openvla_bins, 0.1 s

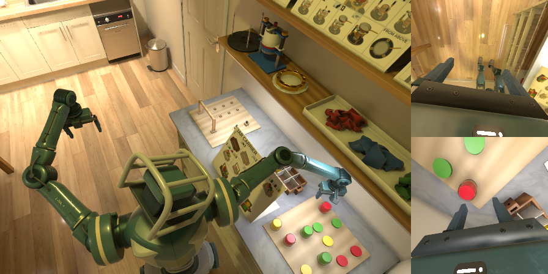R 605 307 1247, -2 62 78, -99 -11 6, 58. L -536 -22 1096, -1 62 79, 95 -24 20, 110. Base. Camera 1274, 1 -62 -79

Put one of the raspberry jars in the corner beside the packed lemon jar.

133 133 126 128 134 135 134 128 128 128 128 128 128 255 128 128 128
